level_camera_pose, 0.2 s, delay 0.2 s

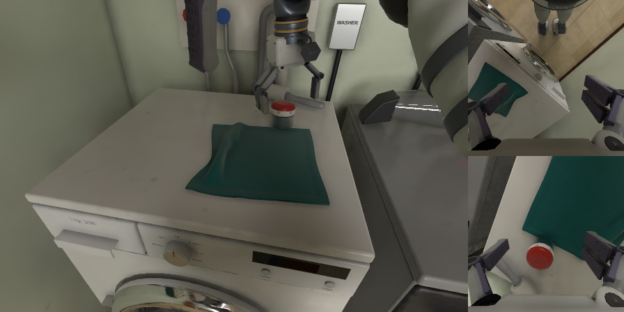R 126 233 523, 11 99 -1, -94 10 -32, 120. L -75 47 126, 0 100 0, -84 0 -55, 120. Camera 1168, 0 59 81, 100 0 0
R531558381511599499406510468120 L481512281500600500416500445120

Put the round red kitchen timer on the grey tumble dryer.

R530551391499599516401501485120
